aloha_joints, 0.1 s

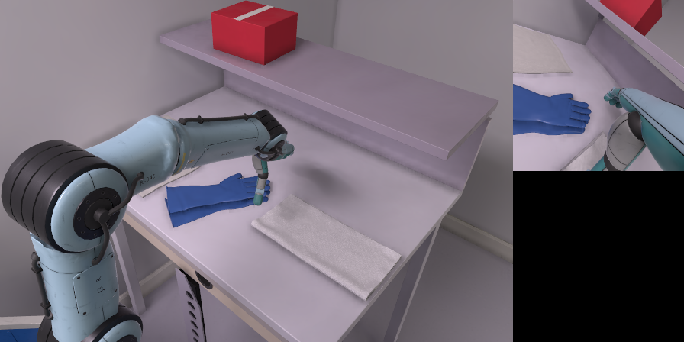R joints -53 -8 7 115 27 33 -41, 514 465 103, 1 3 -100, 24 97 4, 114, tips 18 -38 130, 25 149 131, 5 149 132, -15 149 128, -34 141 109. Camera 457 -380 788, 3 79 -61, 100 -4 0
[-0.929, -0.140, 0.117, 2.004, 0.467, 0.568, -0.715, 1.00, 0.018, -0.038, 0.130, 0.025, 0.149, 0.131, 0.005, 0.149, 0.132, -0.015, 0.149, 0.128, -0.034, 0.141, 0.109]

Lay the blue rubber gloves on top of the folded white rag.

[-0.977, -0.136, 0.127, 1.989, 0.550, 0.630, -0.880, 1.00, 0.018, -0.030, 0.137, 0.025, 0.143, 0.135, 0.005, 0.143, 0.137, -0.015, 0.144, 0.133, -0.034, 0.138, 0.111]
